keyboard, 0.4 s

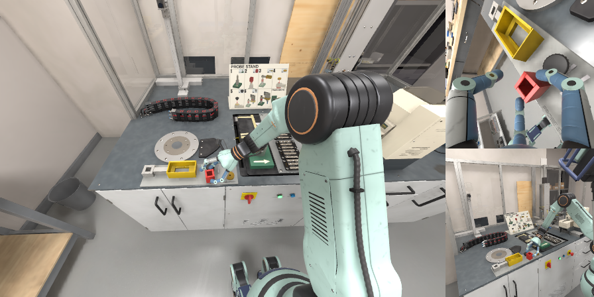R -63 568 370, -75 64 -14, 63 77 11, 64, tips 0 -40 146, 34 20 146, -34 20 146. Base. Camera 1497, 0 74 67, 100 0 0

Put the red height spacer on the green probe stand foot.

> f1 x12 index -8 -5 1 middle 8 -5 1
